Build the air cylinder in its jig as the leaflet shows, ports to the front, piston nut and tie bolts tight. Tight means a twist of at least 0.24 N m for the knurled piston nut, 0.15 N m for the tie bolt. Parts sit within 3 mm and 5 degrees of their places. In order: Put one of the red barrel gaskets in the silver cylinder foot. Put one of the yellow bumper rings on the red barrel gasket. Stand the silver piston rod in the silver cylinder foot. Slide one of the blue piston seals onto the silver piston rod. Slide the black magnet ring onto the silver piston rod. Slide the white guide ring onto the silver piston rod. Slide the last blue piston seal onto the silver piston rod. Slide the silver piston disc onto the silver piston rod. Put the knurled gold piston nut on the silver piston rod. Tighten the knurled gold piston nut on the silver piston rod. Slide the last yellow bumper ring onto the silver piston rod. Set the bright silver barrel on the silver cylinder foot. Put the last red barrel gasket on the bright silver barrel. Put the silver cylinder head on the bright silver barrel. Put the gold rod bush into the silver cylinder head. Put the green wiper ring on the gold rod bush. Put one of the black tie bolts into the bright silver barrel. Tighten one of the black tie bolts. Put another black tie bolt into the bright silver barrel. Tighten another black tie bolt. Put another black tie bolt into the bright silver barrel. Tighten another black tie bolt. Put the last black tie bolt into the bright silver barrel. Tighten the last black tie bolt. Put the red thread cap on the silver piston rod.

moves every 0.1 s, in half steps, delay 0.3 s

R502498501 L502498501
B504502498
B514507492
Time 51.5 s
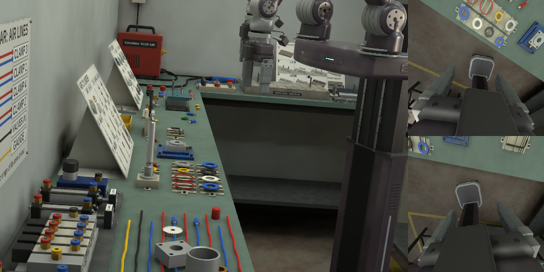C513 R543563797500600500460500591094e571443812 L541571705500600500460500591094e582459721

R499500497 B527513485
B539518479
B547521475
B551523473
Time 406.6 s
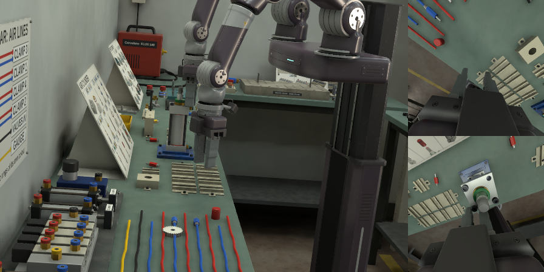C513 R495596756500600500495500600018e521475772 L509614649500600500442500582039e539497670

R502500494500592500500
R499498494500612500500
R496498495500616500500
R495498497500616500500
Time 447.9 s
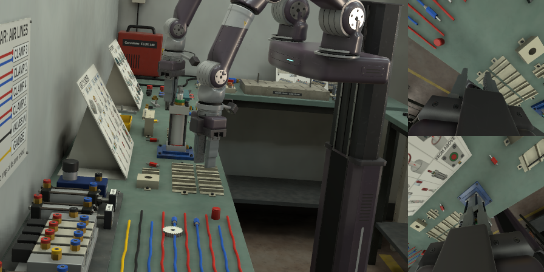C513 R478596768500600500552500586012e513479781 L509614649500600500442500582039e539497670

R511498505500602500500
R508498506500564500500
R504498505500516500514
R499498504500458500506
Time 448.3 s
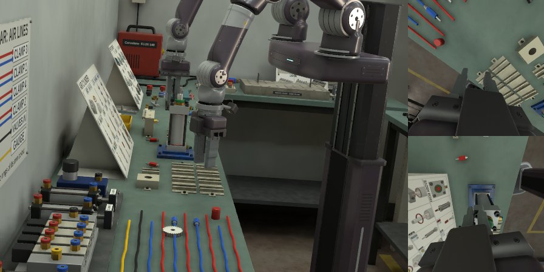C513 R480596769500600500599500516012e513478782 L509614649500600500442500582039e539497670

R494498501500408500500
R494500498500388500500
R493500496500386500500
R494498494502386501500
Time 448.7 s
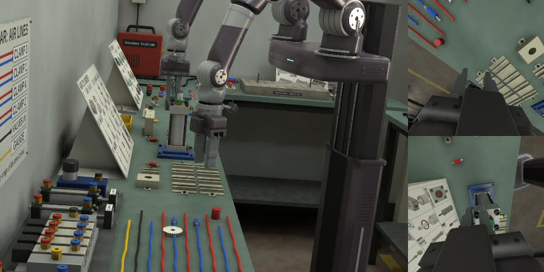C513 R480596769500600500595500533018e513478782 L509614649500600500442500582039e539497670

R497498493500386500500
R500498493500388500500
R502498494500398500500
R501498498500436500500
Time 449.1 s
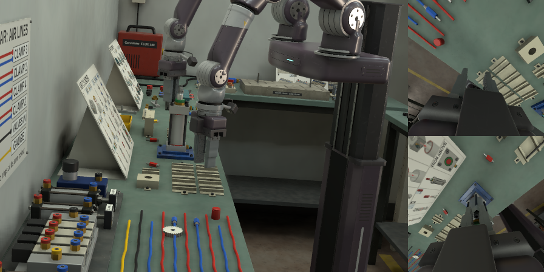C513 R478596768500600500545500589018e513479781 L509614649500600500442500582039e539497670

R502500501500484500482
R501498506500544500500
R502498508500592500500
R504498512500612500500
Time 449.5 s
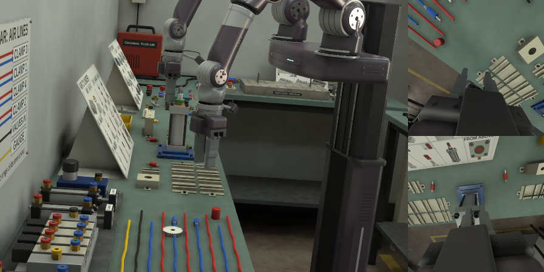C513 R478596767500600500487500599018e513479780 L509614649500600500442500582039e539497670

R506498513499616502500
R507498512500616500500
R509498511500614500500
R509498508500612500500
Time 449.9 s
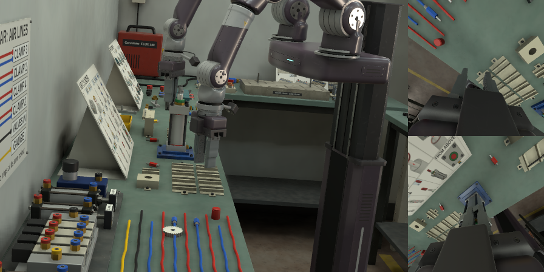C513 R478596768500600500552500586012e513479781 L509614649500600500442500582039e539497670

R510498507500602500500
R508496506500564500500
R504496505500526500500
hold
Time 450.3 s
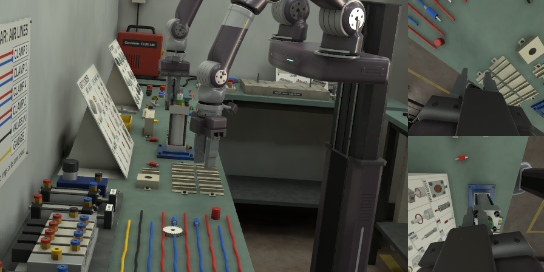C513 R480596769500600500599500516012e513478782 L509614649500600500442500582039e539497670

hold
R499496502502450501514
R494496501502402501505
R493496500500386500500
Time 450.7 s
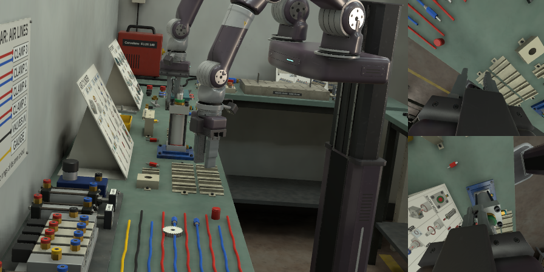C513 R480596769500600500600500496012e514478782 L509614649500600500442500582039e539497670

R494498498501386498500
R496500495500386500500
R499500494500386500500
R499498494500388500500
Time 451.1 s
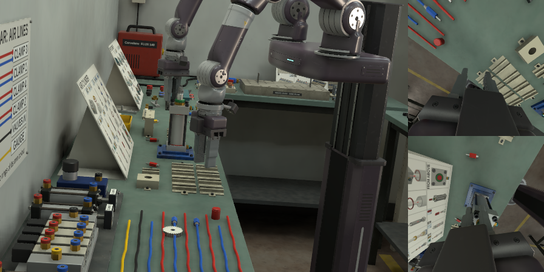C513 R479595769500600500579500562017e513478782 L509614649500600500442500582039e539497670

R501498496500398500500
R502498497500436500500
R503498499500484500483
R501498506500544500500
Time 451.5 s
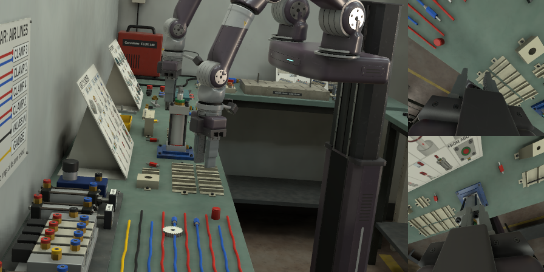C513 R478596767500600500504500600017e513479781 L509614649500600500442500582039e539497670

R502500511500592500500
R503498514500612500500
R506498513500616500500
R507498512500616500500
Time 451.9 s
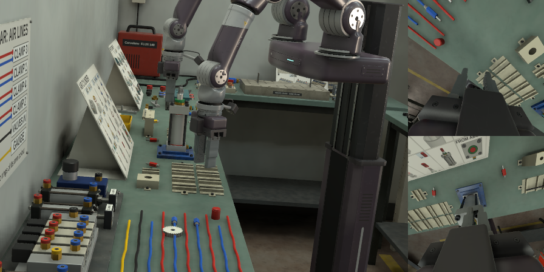C513 R478596767500600500510500600012e513479780 L509614649500600500442500582039e539497670

R509498511500616500500
R511498509500614500500
R510498507502602501500
R508498506502566501500
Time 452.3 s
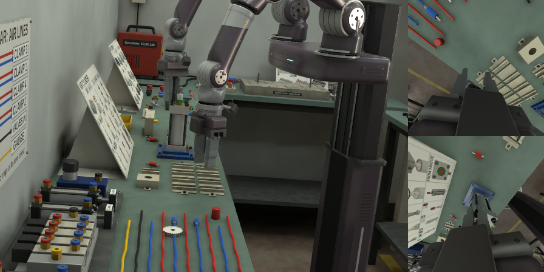C513 R479596769500600500583500556012e513479782 L509614649500600500442500582039e539497670

R504498505500520500515
R499498504500460500505
R495498504500410500500
R493498500500390500500
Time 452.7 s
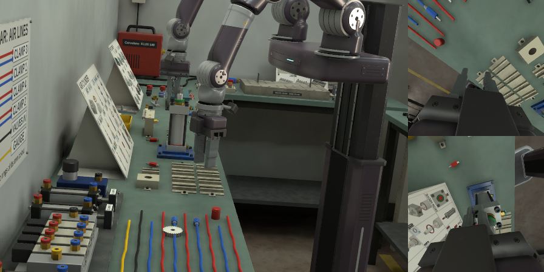C513 R480596769500600500600500499012e514478782 L509614649500600500442500582039e539497670

R493498496500386500500
R496498492500384500500
R498498492500386500500
R500500493500390500500
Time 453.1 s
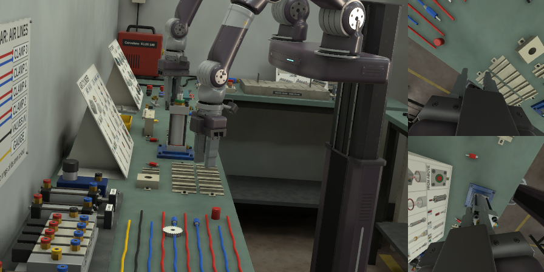C513 R479595769500600500579500561017e513478782 L509614649500600500442500582039e539497670

R502500494500398500500
R502498497500436500500
R502498501500484500483
R501498506500542500500
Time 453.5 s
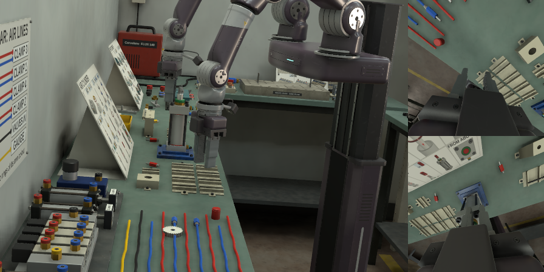C513 R478596767500600500495500600017e513479780 L509614649500600500442500582039e539497670

R502498511500592500500
R504498512500612500500
R506498513500616500500
R507498512500616500500
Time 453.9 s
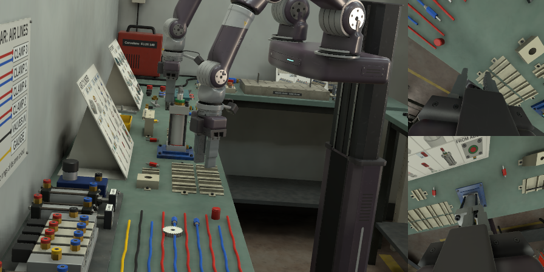C513 R478596767500600500510500600012e513479780 L509614649500600500442500582039e539497670

R508496510500614500500
R509496508502612501500
R510498507502602501500
R508498506500564500500
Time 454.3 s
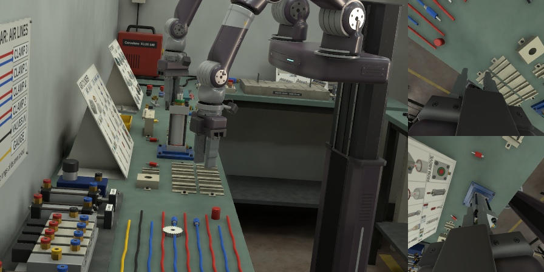C513 R479596769500600500583500555012e513479782 L509614649500600500442500582039e539497670

R506498506500526500500
R504498505
hold
hold
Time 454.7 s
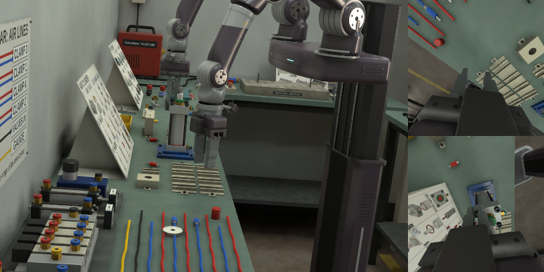C513 R480596769500600500600500496012e514478782 L509614649500600500442500582039e539497670

R499498504500452500514
R496498502500402500506
R494498501500386500500
R495498497500386500500
R494498494500386500500
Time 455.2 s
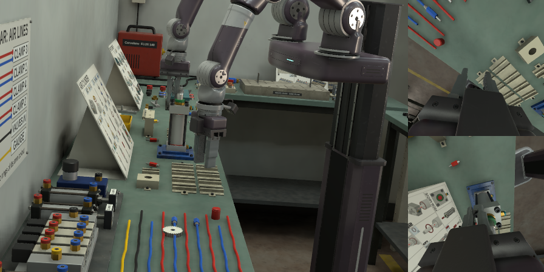C513 R480596769500600500598500522026e513478782 L509614649500600500442500582039e539497670

R497498493500386500500
R500498493500388500500
R500500493500398500500
R501500496500436500500
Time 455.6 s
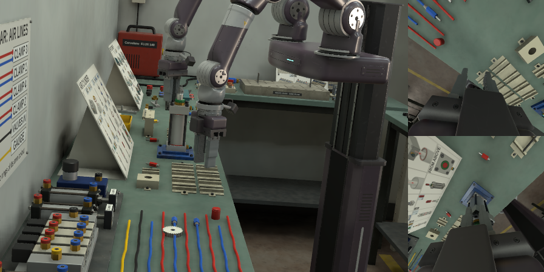C513 R478596768500600500545500589018e513479781 L509614649500600500442500582039e539497670

R502498501500484500482
R503498507500542500500
R502498511500592500500
R504498512500612500500
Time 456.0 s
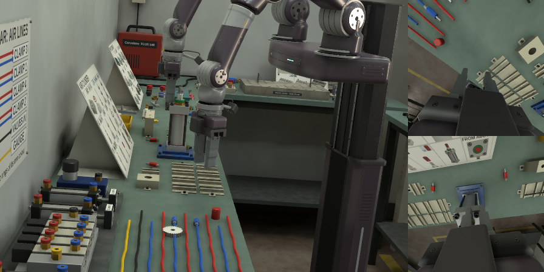C513 R478596766500600500486500599018e513479780 L509614649500600500442500582039e539497670

R506498513500616500500
R508498513500616500500
R511498512502614501500
R511498509502612501500
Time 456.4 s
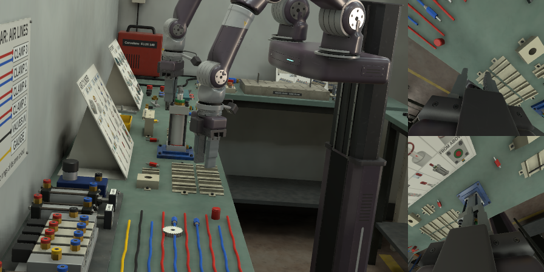C513 R478596768500600500541500591012e513479781 L509614649500600500442500582039e539497670

R513498506500602500500
R508498506500564500500
R506498506501518498515
R501498506501458498505
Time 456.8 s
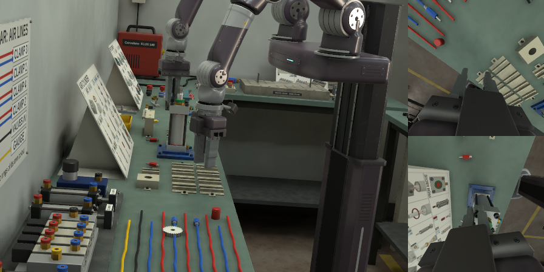C513 R480596769499600500599501517012e514478782 L509614649500600500442500582039e539497670

R496498502500410500500
R494498498500390500500
R493498496500386500500
R496498495500386500500
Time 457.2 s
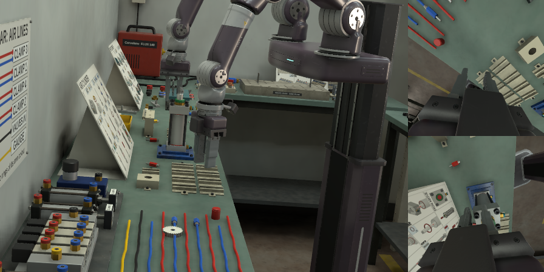C513 R480596770500600500597500522018e513478782 L509614649500600500442500582039e539497670

R497498493500386500500
R500498493500388500500
R502500494500398500500
R502500497500436500500
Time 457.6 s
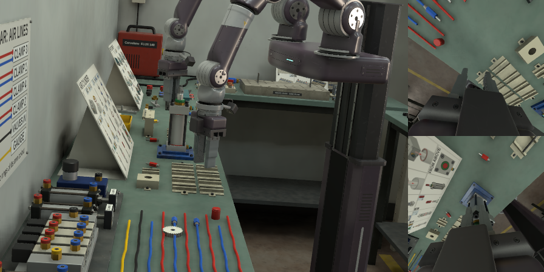C513 R478596769500600500555500584018e513478781 L509614649500600500442500582039e539497670

R500498500500482500483
R501498506500542500500
R502498511500594500500
R504496512500614500500
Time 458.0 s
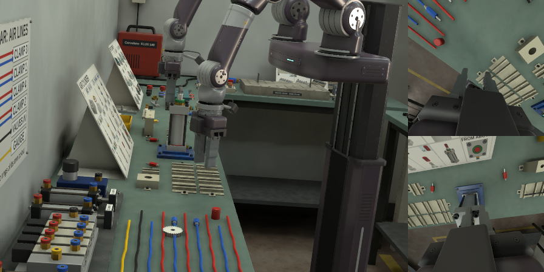C513 R478596767500600500487500599017e513479780 L509614649500600500442500582039e539497670

R506496513500616500500
R508496513499616502500
R509496511500616500500
R511496509500614500500
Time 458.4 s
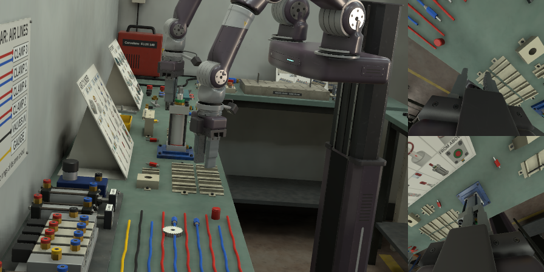C513 R479596768500600500551500586012e513479781 L509614649500600500442500582039e539497670

R510496507500604500500
R508496506500566500500
R505496503500528500500
hold
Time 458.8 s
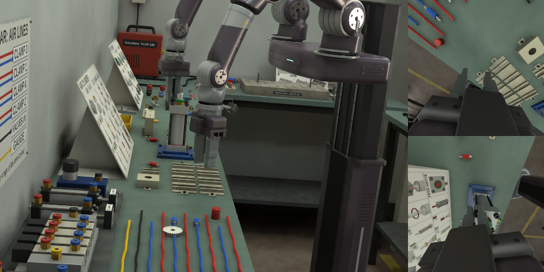C513 R480596769500600500596500527012e513478782 L509614649500600500442500582039e539497670

hold
R499496504500452500515
R496496502500404500506
R496496499500388500500
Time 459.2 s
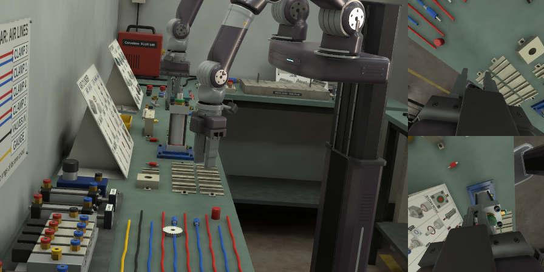C513 R480596769500600500600500496012e514478782 L509614649500600500442500582039e539497670

R494498498500386500500
R494500494500386500500
R497498493500386500500
R500498493500388500500
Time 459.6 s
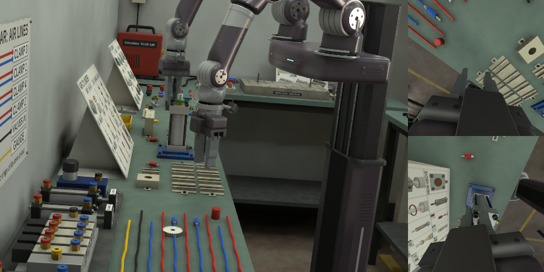C513 R479595769500600500579500561018e513478782 L509614649500600500442500582039e539497670

R500498493500398500500
R501498496500436500500
R502498501500484500482
R503500507500542500500
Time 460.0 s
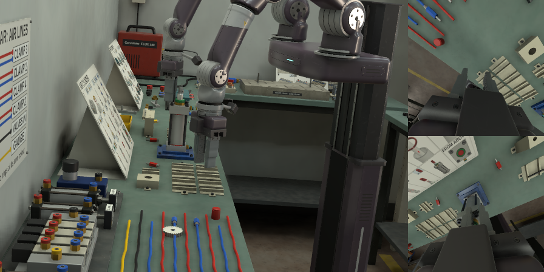C513 R478595767500600500505500600018e513479780 L509614649500600500442500582039e539497670

R502500511499592502500
R504500512499612502500
R506500513500616500500
R508500513500616500500
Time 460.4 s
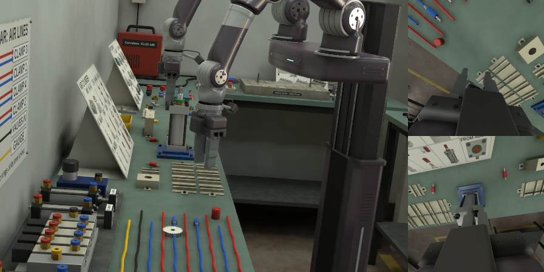C513 R478595767500600500500500600012e513479780 L509614649500600500442500582039e539497670

R509498511500616500500
R511498509501614498500
R512498508501602498500
R510498507500566500500
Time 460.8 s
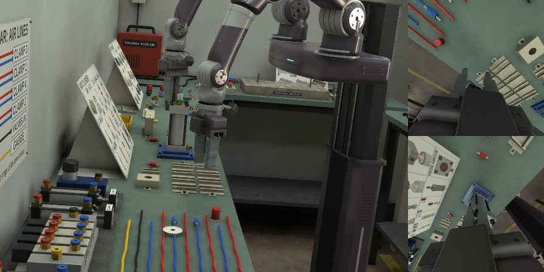C513 R479595769500600500583501556012e513478782 L509614649500600500442500582039e539497670

R507498504500520500514
R502498504501458498505
R498498503501408498500
R493498500500390500500
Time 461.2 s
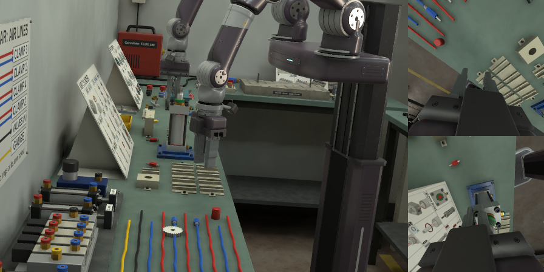C513 R480595769500600500600500499012e514478782 L509614649500600500442500582039e539497670

R493500496500386500500
R497500493500386500500
R497498493500386500500
R499498494500388500500
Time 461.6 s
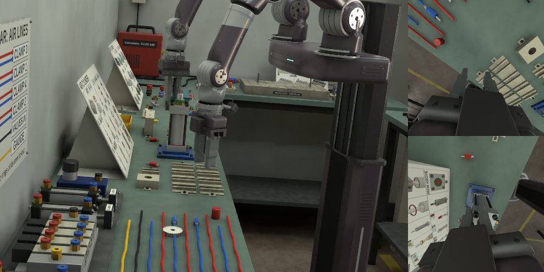C513 R479595769500600500579500561018e513478781 L509614649500600500442500582039e539497670

R502500494500398500500
R502498497500436500500
R502496501500484500483
R501498506499544502500
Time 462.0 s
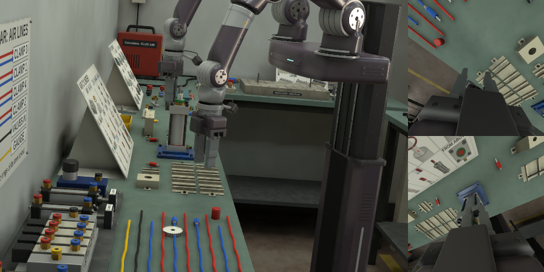C513 R478596767500600500504500600017e513479780 L509614649500600500442500582039e539497670

R502498511499592502500
R503498514500612500500
R506498513500616500500
R507498512500616500500
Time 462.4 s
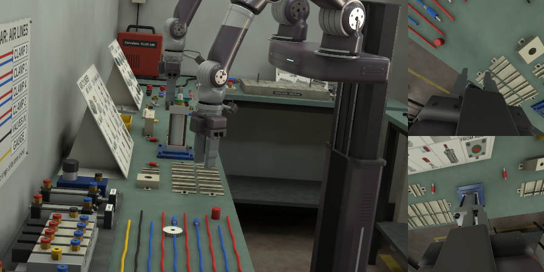C513 R478595767500600500510500599012e513479781 L509614649500600500442500582039e539497670

R509498511500616500500
R511498509500614500500
R510498507500604500500
R508498506500566500500
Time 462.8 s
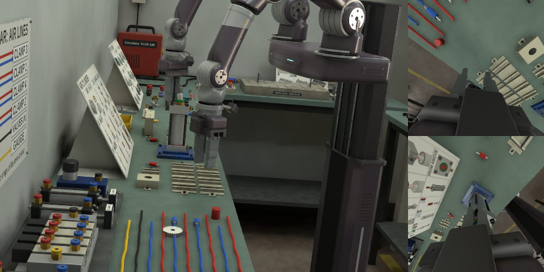C513 R479595768500600500576500565012e513478782 L509614649500600500442500582039e539497670

R507498504500526500500
hold
hold
R499498504501452498514
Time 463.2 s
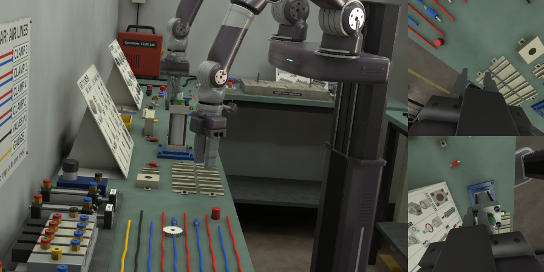C513 R480595769500600500600500498012e514478782 L509614649500600500442500582039e539497670

R495498504501404498506
R494500501500388500500
R493500496500386500500
R494498494500384500500
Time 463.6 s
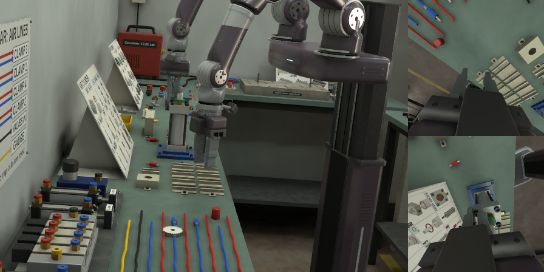C513 R480595769500600500599500511017e514478782 L509614649500600500442500582039e539497670

R497498493500386500500
R500498493500388500500
R502498494500398500500
R502498497500436500500
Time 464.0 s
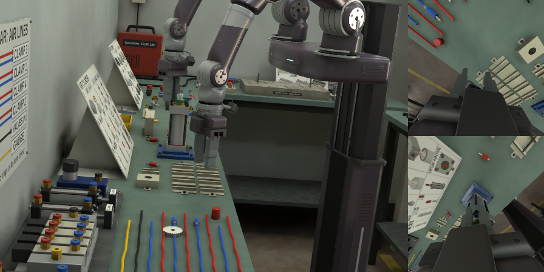C513 R478595768500600500554500584018e513479781 L509614649500600500442500582039e539497670

R500500500500484500482
R501500506500544500500
R502498511499592502500
R504498512499612502500
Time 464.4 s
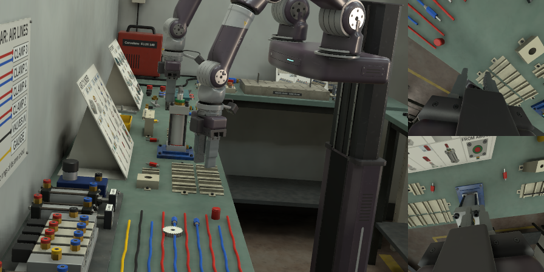C513 R478595767500600500487500599018e513479780 L509614649500600500442500582039e539497670

R507498512500616500500
R509498511500616500500
R509498511500614500500
R511498509500612500500
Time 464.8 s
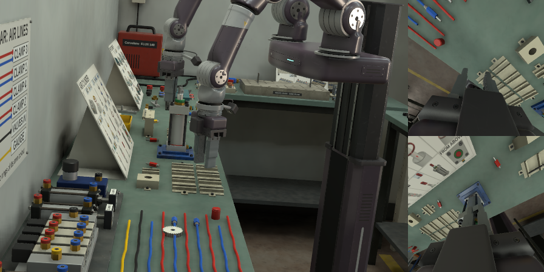C513 R478595768500600500552500586012e513479781 L509614649500600500442500582039e539497670

R512498508500602500500
R508498506501566498500
R506498506501518498514
R499498504500458500505
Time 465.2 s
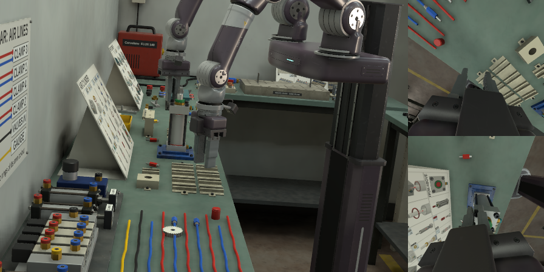C513 R480596769500600500597500526012e514478782 L509614649500600500442500582039e539497670

R494498501500410500500
R494498498500390500500
R493498496500386500500
R496498495500386500500
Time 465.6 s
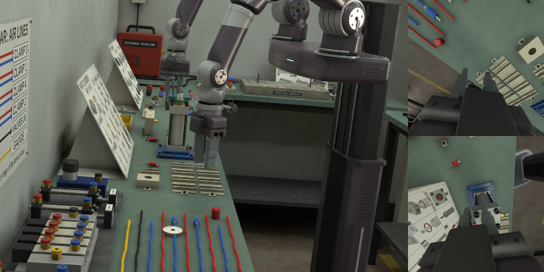C513 R480595769500600500598500522017e513478782 L509614649500600500442500582039e539497670

R498498496500386500500
R499500494500388500500
R502500494500398500500
R502498497500436500500
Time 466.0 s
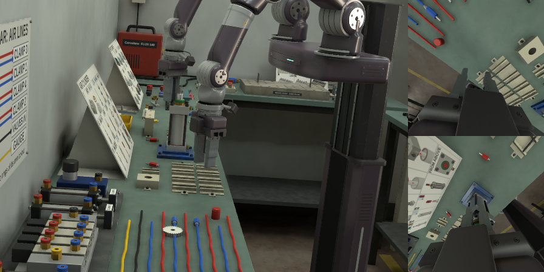C513 R478595768500600500545500589017e513479781 L509614649500600500442500582039e539497670

R503498499500484500483
R504500505500544500500
R502500511500592500500
R504500515500612500500
